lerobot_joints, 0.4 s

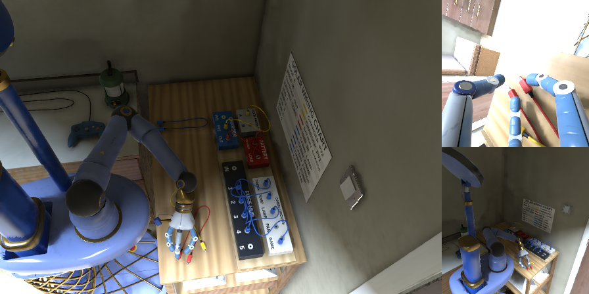R joints -76 93 -74 133 -119 -53 65, 319 -111 825, -20 -70 -69, 18 66 -73, 40, tips 0 -27 147, 24 14 147, -25 15 147. Torso joints 528. Base. Camera 350 -536 2098, 12 55 -83, 99 -15 4
{"j1.pos": -76.1, "j2.pos": 92.8, "j3.pos": -73.6, "j4.pos": 133.3, "j5.pos": -118.8, "j6.pos": -52.9, "j7.pos": 64.8, "grip.pos": 28, "thumb_x.pos": 0.0, "thumb_y.pos": -27.2, "thumb_z.pos": 146.6, "index_x.pos": 24.2, "index_y.pos": 14.0, "index_z.pos": 146.8, "middle_x.pos": -25.3, "middle_y.pos": 14.6, "middle_z.pos": 146.6, "t1.pos": 527.7, "forward.pos": 0.0, "left.pos": 0.0, "turn_left.pos": 0.0}

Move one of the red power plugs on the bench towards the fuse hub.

{"j1.pos": -75.8, "j2.pos": 93.7, "j3.pos": -71.2, "j4.pos": 132.6, "j5.pos": -116.7, "j6.pos": -51.7, "j7.pos": 65.4, "grip.pos": 18, "thumb_x.pos": 0.0, "thumb_y.pos": -21.1, "thumb_z.pos": 146.4, "index_x.pos": 17.8, "index_y.pos": 10.1, "index_z.pos": 146.7, "middle_x.pos": -19.3, "middle_y.pos": 10.9, "middle_z.pos": 146.4, "t1.pos": 527.7, "forward.pos": 0.1, "left.pos": 0.0, "turn_left.pos": 0.0}
